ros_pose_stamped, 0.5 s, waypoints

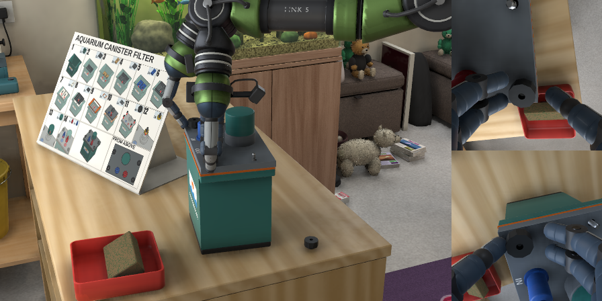R 729 -93 207, -11 5 -99, -99 -5 11, 35, tips 0 -27 146, 12 24 146, -12 25 146. L 710 85 207, 4 -12 -99, 6 99 -12, 34, tips 0 27 146, 12 -25 147, -12 -25 147. Base. Camera 736 1124 672, -5 -91 -40, -100 6 -2
right_pose: {position: {x: 0.7295, y: -0.0925, z: 0.2071}, orientation: {x: 0.722, y: -0.689, z: -0.060, w: 0.019}}
right_gripper: {position: 0.0345}
right_thumb: {thumb_x: 0.0000, thumb_y: -0.0271, thumb_z: 0.1458}
right_index: {index_x: 0.0115, index_y: 0.0244, index_z: 0.1461}
right_middle: {middle_x: -0.0115, middle_y: 0.0246, middle_z: 0.1463}
left_pose: {position: {x: 0.7097, y: 0.0850, z: 0.2069}, orientation: {x: 0.031, y: 0.998, z: -0.060, w: 0.021}}
left_gripper: {position: 0.0345}
left_thumb: {thumb_x: 0.0000, thumb_y: 0.0266, thumb_z: 0.1455}
left_index: {index_x: 0.0115, index_y: -0.0252, index_z: 0.1467}
left_middle: {middle_x: -0.0115, middle_y: -0.0248, middle_z: 0.1468}
base: {forward: 0.0000, left: 0.0000, turn_left: 0.000}

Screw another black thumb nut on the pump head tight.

right_pose: {position: {x: 0.7376, y: -0.0928, z: 0.2091}, orientation: {x: 0.722, y: -0.689, z: -0.059, w: 0.016}}
right_gripper: {position: 0.0329}
right_thumb: {thumb_x: 0.0000, thumb_y: -0.0257, thumb_z: 0.1448}
right_index: {index_x: 0.0115, index_y: 0.0242, index_z: 0.1459}
right_middle: {middle_x: -0.0115, middle_y: 0.0252, middle_z: 0.1464}
left_pose: {position: {x: 0.7133, y: 0.0826, z: 0.2077}, orientation: {x: 0.032, y: 0.998, z: -0.059, w: 0.020}}
left_gripper: {position: 0.0343}
left_thumb: {thumb_x: 0.0000, thumb_y: 0.0265, thumb_z: 0.1457}
left_index: {index_x: 0.0115, index_y: -0.0250, index_z: 0.1467}
left_middle: {middle_x: -0.0115, middle_y: -0.0249, middle_z: 0.1468}
base: {forward: 0.0001, left: 0.0000, turn_left: 0.000}
